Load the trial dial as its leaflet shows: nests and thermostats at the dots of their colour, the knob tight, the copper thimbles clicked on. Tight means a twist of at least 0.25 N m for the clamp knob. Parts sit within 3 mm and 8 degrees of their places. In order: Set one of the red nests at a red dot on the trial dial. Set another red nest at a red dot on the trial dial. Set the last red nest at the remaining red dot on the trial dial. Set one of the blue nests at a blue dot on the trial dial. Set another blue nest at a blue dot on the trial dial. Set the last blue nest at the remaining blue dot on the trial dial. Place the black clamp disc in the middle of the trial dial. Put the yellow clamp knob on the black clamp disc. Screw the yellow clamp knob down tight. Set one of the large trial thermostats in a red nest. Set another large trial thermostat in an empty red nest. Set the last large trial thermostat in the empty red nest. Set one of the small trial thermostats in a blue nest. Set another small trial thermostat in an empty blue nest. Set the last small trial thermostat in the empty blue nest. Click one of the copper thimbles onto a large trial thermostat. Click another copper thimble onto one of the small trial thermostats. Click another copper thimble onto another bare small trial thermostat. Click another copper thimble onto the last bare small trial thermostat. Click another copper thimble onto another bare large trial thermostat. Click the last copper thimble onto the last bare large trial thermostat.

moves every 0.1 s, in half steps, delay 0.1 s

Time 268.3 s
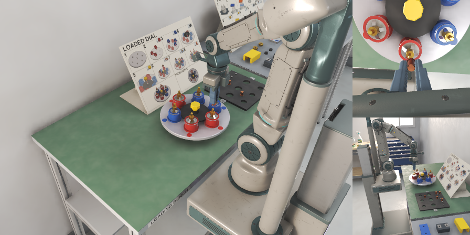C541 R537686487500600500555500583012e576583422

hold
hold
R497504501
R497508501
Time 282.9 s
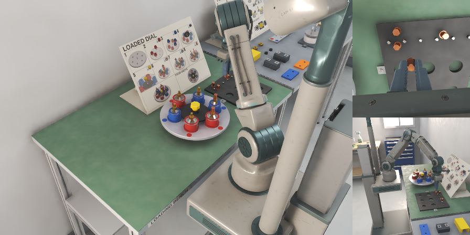C541 R556700557500600501566500575012e543600476

R421446406
R420454403
R419460403
R422470409
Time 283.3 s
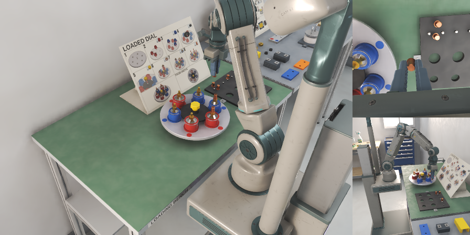C541 R540689538500600501566500575012e544590457

R433478420
R451492439498500499500
R468502459
R484504482
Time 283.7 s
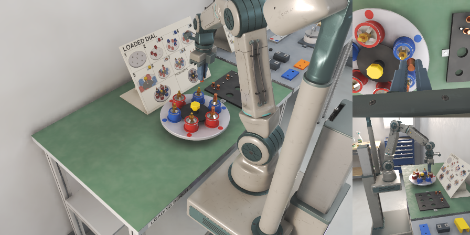C541 R527685523500600500566500575012e547587447

hold
R500500500
hold
hold
R500504500
